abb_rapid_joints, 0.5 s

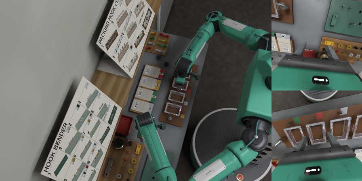R joints 58 34 -75 117 65 -98 77, 463 -103 43, 0 0 -100, -1 100 0, 74. L joints 84 54 -91 107 -95 85 -127, 561 281 118, 0 0 -100, -1 100 0, 74. Torso joints 598. Base. Camera 387 742 1755, 17 -38 -91, -95 -31 -4
T_ROB_R: MoveAbsJ [58.4,34.2,-75.4,117.2,64.7,-97.8,77.1], vmax, fine, tool0;
T_ROB_R: g_MoveTo 73.9;
T_ROB_L: MoveAbsJ [83.8,54.3,-90.6,106.9,-95.2,85.4,-126.5], vmax, fine, tool0;
T_ROB_L: g_MoveTo 73.9;
Set_torso [598.0];
Set_base [0.0,0.0,0.0];

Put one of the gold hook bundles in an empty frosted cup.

T_ROB_R: MoveAbsJ [63.5,41.5,-72.4,115.1,71.6,-97.4,51.0], vmax, fine, tool0;
Set_base [0.0,-0.1,0.0];
